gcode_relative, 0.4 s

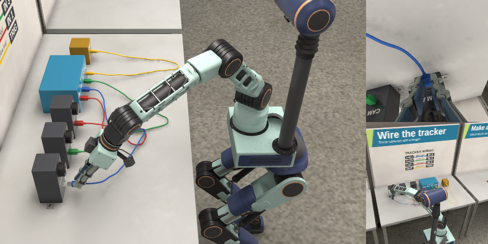R 618 386 931, 55 -1 -83, 0 100 -1, 15. Base. Camera 365 1360 1988, -4 -76 -65, -100 4 2

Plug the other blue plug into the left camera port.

G91 G1 X13.0 Y-2.4 Z-4.8 A0.0 B0.0 C0.0 S0.1
